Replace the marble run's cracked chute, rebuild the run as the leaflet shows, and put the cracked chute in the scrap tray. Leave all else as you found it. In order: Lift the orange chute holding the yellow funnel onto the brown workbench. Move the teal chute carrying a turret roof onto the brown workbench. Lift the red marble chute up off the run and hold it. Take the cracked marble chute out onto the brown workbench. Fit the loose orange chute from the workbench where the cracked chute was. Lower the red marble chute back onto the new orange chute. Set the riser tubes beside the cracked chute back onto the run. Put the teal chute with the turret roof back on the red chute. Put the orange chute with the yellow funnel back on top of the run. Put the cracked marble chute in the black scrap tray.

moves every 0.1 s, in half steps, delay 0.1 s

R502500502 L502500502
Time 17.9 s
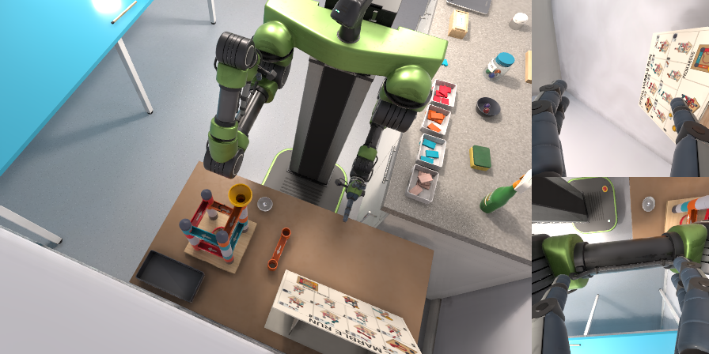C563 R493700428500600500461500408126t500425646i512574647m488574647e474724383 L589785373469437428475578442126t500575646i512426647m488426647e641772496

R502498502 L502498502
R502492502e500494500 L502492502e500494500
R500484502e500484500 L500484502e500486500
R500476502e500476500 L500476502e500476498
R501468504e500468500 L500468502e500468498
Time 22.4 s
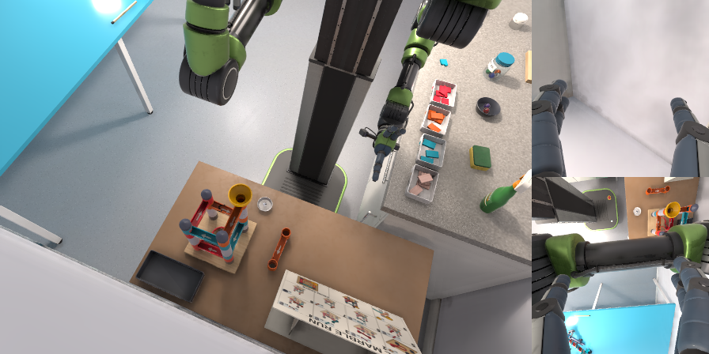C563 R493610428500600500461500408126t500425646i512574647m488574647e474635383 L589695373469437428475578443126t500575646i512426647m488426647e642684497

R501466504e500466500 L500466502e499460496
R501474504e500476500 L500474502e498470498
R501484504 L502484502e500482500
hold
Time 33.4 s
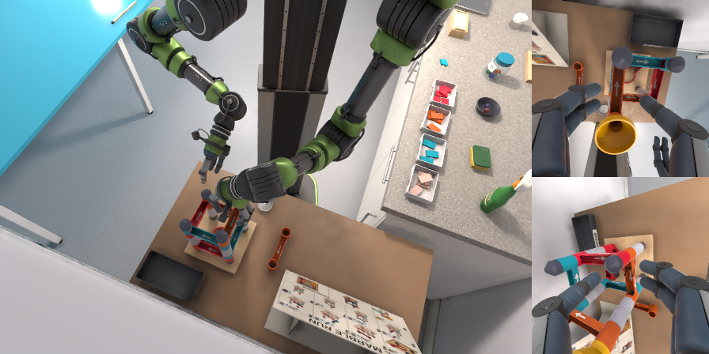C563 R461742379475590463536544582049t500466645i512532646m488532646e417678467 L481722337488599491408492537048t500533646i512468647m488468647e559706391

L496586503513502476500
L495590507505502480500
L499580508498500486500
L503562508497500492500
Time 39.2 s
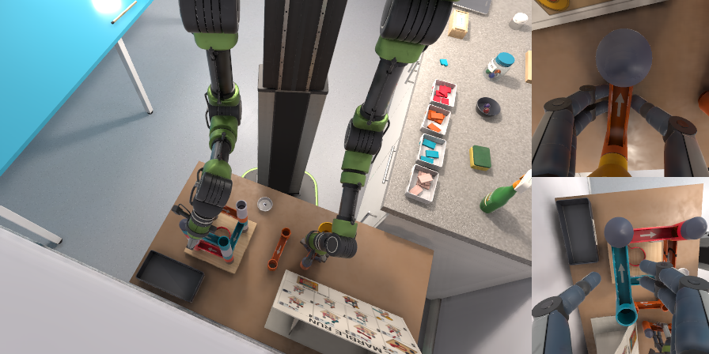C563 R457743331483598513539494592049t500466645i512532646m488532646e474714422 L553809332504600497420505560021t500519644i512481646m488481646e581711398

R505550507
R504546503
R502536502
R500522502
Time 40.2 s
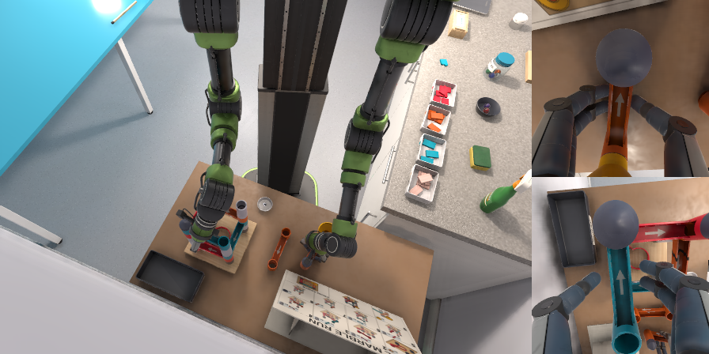C563 R458754332482598512538495592049t500466645i512532646m488532646e474713426 L553809332504600497420505560021t500519644i512481646m488481646e581711398

R502504500t500512500 L502498502t500501500i500499500m500499500
R504504503t500505500i500496500m500496500 L501496504t500502500i500498500m500498500
Rt500508498i500494499m500494499 Lt500503500i500497500m500497500
Rt500503500i500497500m500497500 L501496504t500504500i500496500m500496500
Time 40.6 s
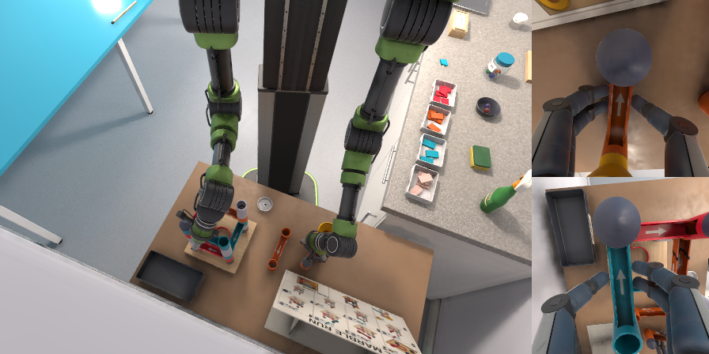C563 R458755332483598512538495592028t500477645i512522646m488522646e474713426 L554809332504600497420505560025t500521645i512479646m488479646e581712398

R500498502t500507498i500495499m500495499 Lt500511500i500490500m500490500
R500494502t500517493i500487496m500487496
R504484503t500526487i500480492m500481492 Li500493500m500493500
R509470507t500522490i500482493m500482493 L500496500t500504500
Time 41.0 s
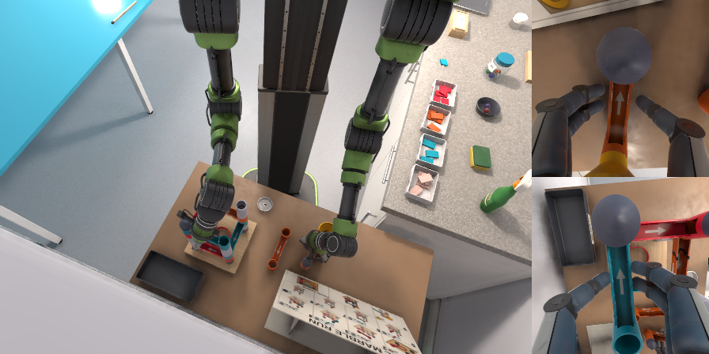C563 R458755332483598512538495592022t500481644i512520646m488520646e474713426 L554808332504600497420505560042t500530645i512471646m488471646e581712399

R519458521500498500500t500520491i500481493 L502478502
R534448537t500519492i500482493 L502454502
R551440555500496500500 L497424506498498502500
R566432567500494500500 L491400507497498506500
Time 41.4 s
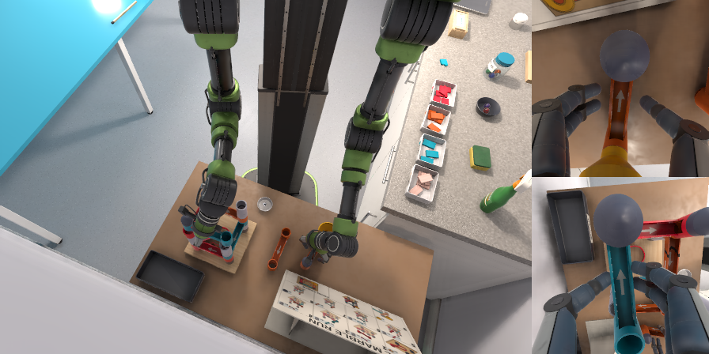C563 R461749334483598512537495593021t500482644i512520646m488520646e474713428 L554806332504600497420505560048t500533645i512468646m488468646e581712400

R576426581502492500500 L476376511495494509500
R583428593502490500500 L458362513494490511500
R578452611502490498500 L429362515492484515500
R566488626502490498500 L405372516494478517500
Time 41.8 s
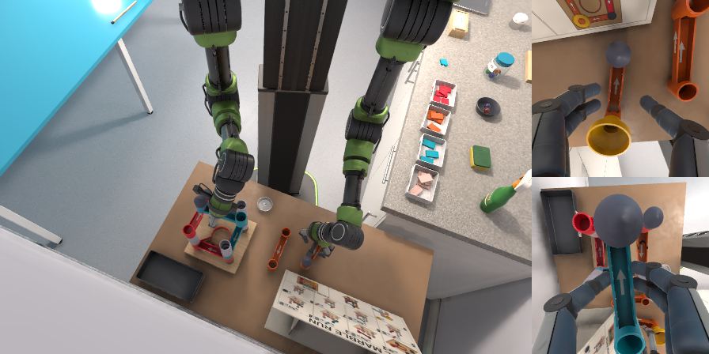C563 R473737346482598511533495594021t500482644i512520646m488520646e471712436 L550787333500600494418503557048t500534645i512468646m488468646e583713409

R544536629502492498500t500518493i500483494m500483494 L387384516494476517500
R522574622500492500500 L373394514494478517500
R504606609500490500500 L365402515496480516500
R493622598500490498500 L359408518498482512500
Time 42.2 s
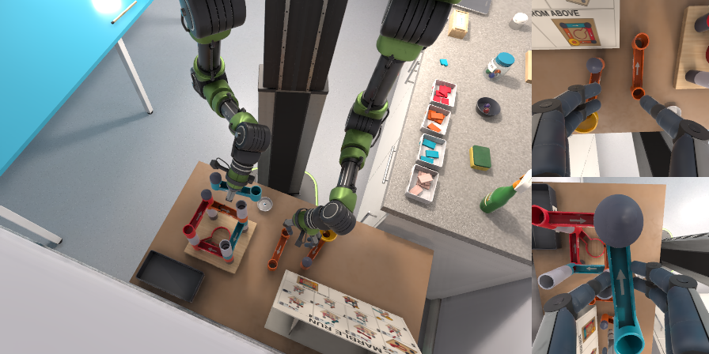C563 R481739367481598510528495596021t500482644i512520646m488520646e457707451 L533766335492599489411498546048t500534645i512468646m488468646e583713414

R487630587502490498500 L357412518501486508500
R481632580502490498500t500518493m500484494 L355416517502490502500
R472636573500490498500 L351422515504494497500
R465638568500490498500t500517493i500484494 L347430516507498493500
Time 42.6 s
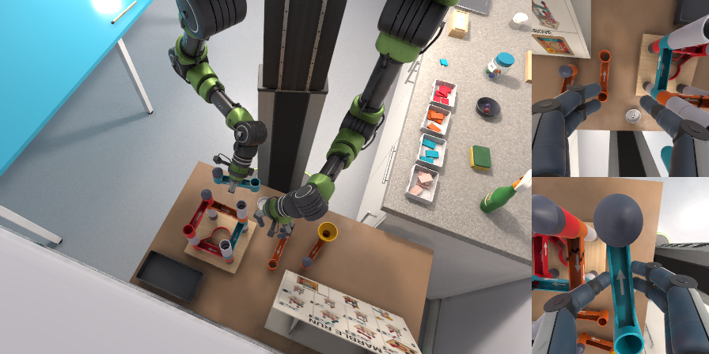C563 R480761382481598510522495597021t500482644i512520646m488520646e442698462 L509751337489599488408494538048t500534645i512468646m488468646e579713408

R460640559500490500500 L344444520509500489500
R457638549500490500500 L343460526510502485500
R455628536498492500500 L343484532510502485500
R456616525498492498500 L348508537508502485500
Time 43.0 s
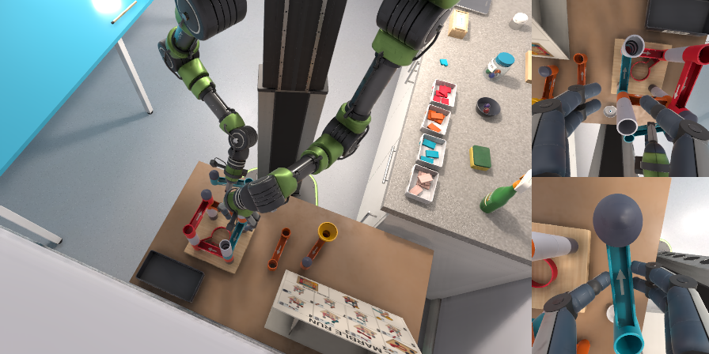C563 R473785392480598509517495598021t500482644i512520646m488520646e437694464 L483742340495600492407499537048t500534645i512468646m488468646e562708396

R466598516 L366532541508500489500
R474582513500496500500 L388546540505500493500
R483562508500496500500 L415554535
R492546503 L436550528
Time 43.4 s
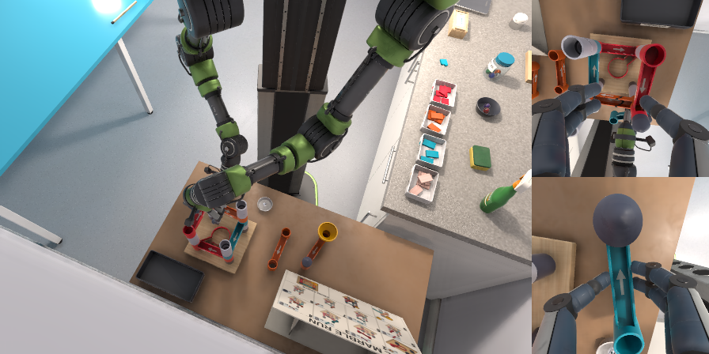C563 R466803395481598508513495599021t500482644i512520646m488520646e450695470 L459745346504600497407505537048t500534645i512468646m488468646e544700389

R496528501 L463536517
hold
hold
L502502502500500500500
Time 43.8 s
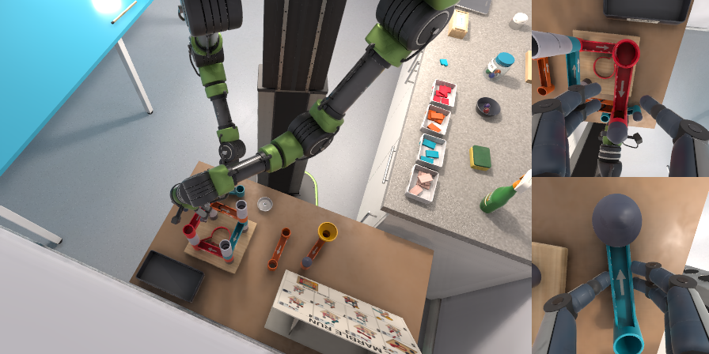C563 R464809395481598508512494599021t500482644i512520646m488519646e458697471 L450752349505600498407505538048t500534645i512468646m488468646e538696389

hold
hold
L502498500
hold
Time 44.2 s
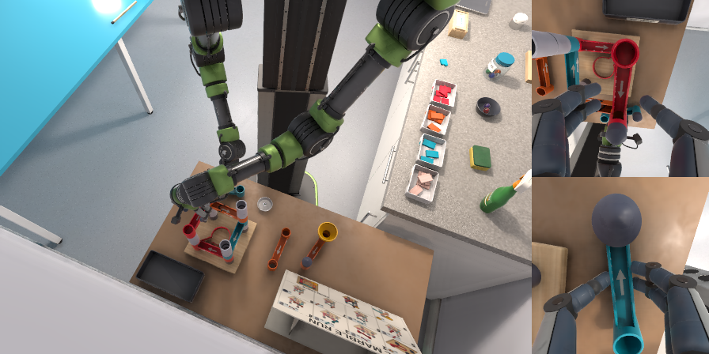C563 R464809395481598508512494599021t500482644i512519646m488519646e458697471 L450752349505600498408505538048t500534645i512468646m488468646e538696389

hold
L502498500
L502498500
hold
L502498500
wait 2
L501516504
L501532506500502500500
L501546508
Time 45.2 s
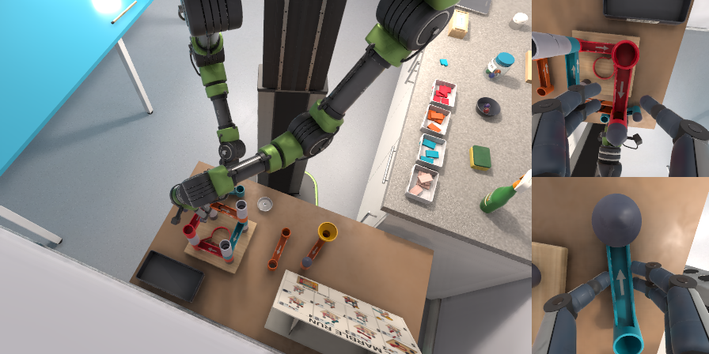C563 R464809395481598508512494599021t500482644i512519646m488519646e458697471 L450753349505600498407505538048t500534645i512468646m488468646e538696389

L501548506
L501544504
L502536502
L502522500
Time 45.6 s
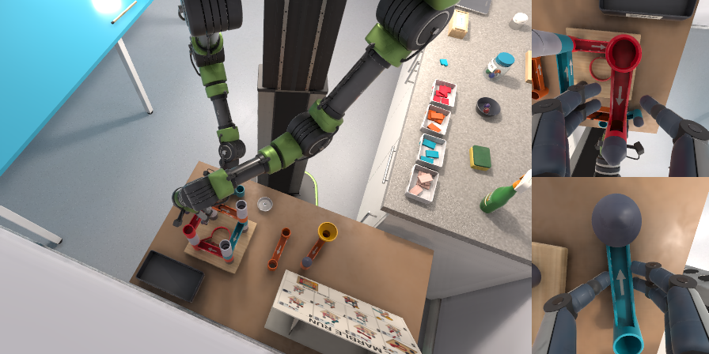C563 R464809395481598508512494599021t500482644i512519646m488519646e458697471 L450761350505600498408505538048t500534645i512468646m488468646e537696389

hold
hold
L502500502
hold
hold
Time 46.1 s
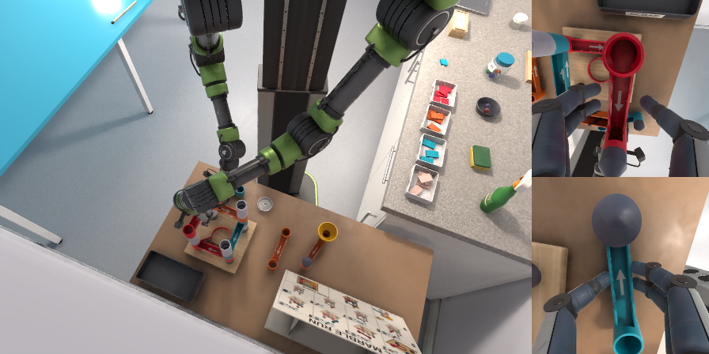C563 R464809395481598508512494599021t500482644i512519646m488519646e458697471 L450764350505600498408505538048t500534645i512468646m488468646e537695388

hold
hold
L502498502
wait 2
Rt500509497i500491497m500491497 L502502502t500493500i500508500m500508500
R502498502t500501500i500499500m500499500 L502504500498500502500t500489500i500512500m500512500
R502494502t500499500i500502500m500501500 L504504501t500489500i500511500m500511500
R502492502t500498500i500503500m500503500 L506504501t500499500i500501500m500501500
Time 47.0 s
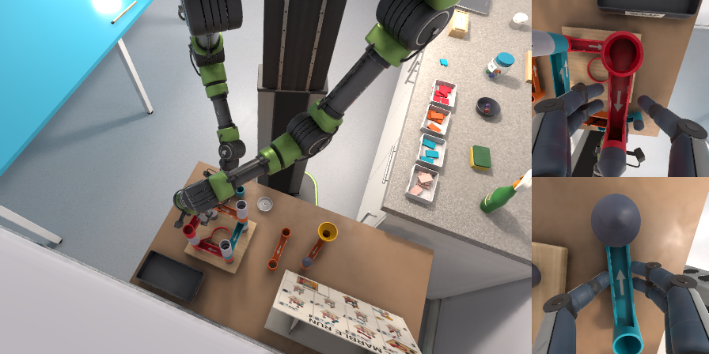C563 R464809395481598508512494599022t500480644i512520646m488520646e458697471 L450764350505600498408505538037t500528645i512474646m488474646e537695389

Rt500497500i500504500m500504500 L504502501500500500500t500493498i500506498m500506498
Rt500492500i500508500m500508500 Lt500498500i500503500m500503500
Rt500489500i500509500m500510500 L502498500t500497501
Rt500491501 L504494503t500498500i500502500m500502500
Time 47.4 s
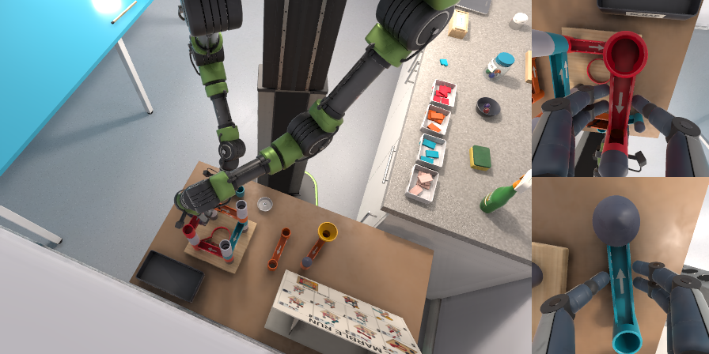C563 R464808395481598508512495599031t500476644i512525646m488524646e458697471 L450765350504600497408505538024t500521644i512480646m488480646e537696389

L504482503t500486494i500511496m500511496
R504496503t500497501i500502501 L502464502500502500500t500476488i500519492m500519492
R504478503 L500440502500506500500i500518493
R502454502500498502500 L496420499500512500500t500478491i500519493m500519493
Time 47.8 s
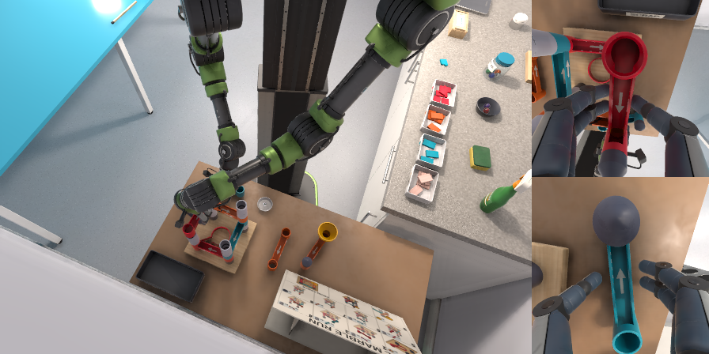C563 R464808395481598508512495599047t500467645i512531646m488532646e457697471 L450762350504600497408505539021t500519643i512481646m488481646e538696389

R500424502m500500501 L485402492500518500500i500520492m500520492
R499398504500496502500 L472386482500524500500t500478490
R500376502500496500500 L457372470500528500500t500478490
R498360498502498498500 L448364463500532500500
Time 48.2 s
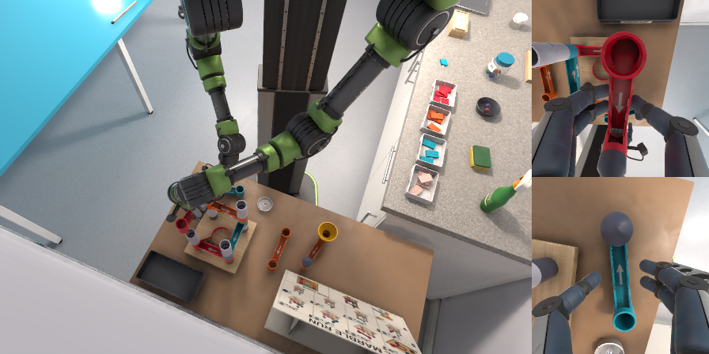C563 R464797395480598507511495599049t500467646i512532647m488532647e455693476 L448748349504600497412505547020t500519643i512481646m488481646e535694387

R503352476501504494500 L445362459500532500500
R512354451500512488500 L447366459500532498500t500479491i500519493m500519493
R523372418496524483500 L455378462500528498500
R528398393495532479500 L462390467500526500500
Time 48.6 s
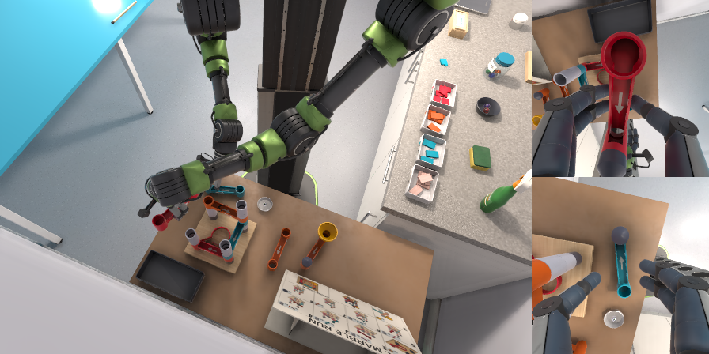C563 R464774392483598508512494599049t500467646i512532647m488532647e462687485 L438725342503600496422505562020t500519643i512481646m488481646e523680379

R526438378493536479500 L471410474500520500500
R518472379493534479500 L478430481500516500500
R512500395494526483500 L489456491t500480492
R507514418496518487500 L496478497
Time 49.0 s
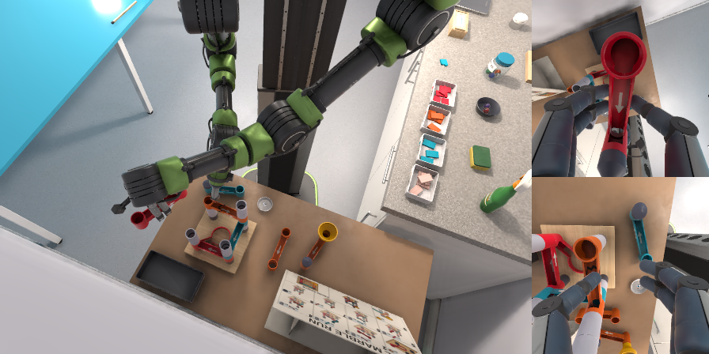C563 R469761373496600506530495595049t500466646i512532647m488532647e470698473 L433709337503600495431506572020t500519643i512481646m488481646e515665373

R504516450 Li500518493
R503508478498506498500
hold
hold
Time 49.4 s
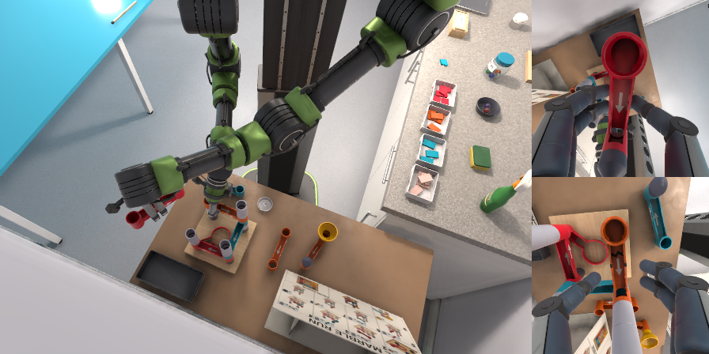C563 R470763362503600505537495593049t500466646i512532647m488532647e473704462 L432707336503600495432506573020t500519644i512481646m488481646e514663372

R504500503500500500500
hold
R504508501 Lt500481492m500517493
R504522501
